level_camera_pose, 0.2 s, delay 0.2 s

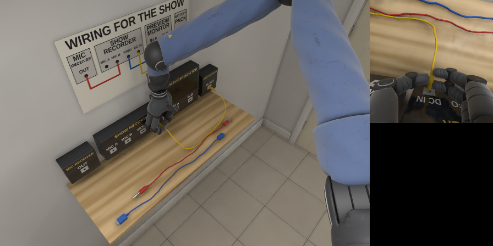R -98 770 717, -2 100 1, -62 0 -78, 5, tips 0 -16 159, 15 12 160, -15 12 161. Base. Camera 850, 0 72 69, 100 0 0
R475692429498600501438500422005t500500500i500500500m500500500 B500500500

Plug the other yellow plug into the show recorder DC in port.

R475692429498600501438500422000t500505498i500496499m500495498
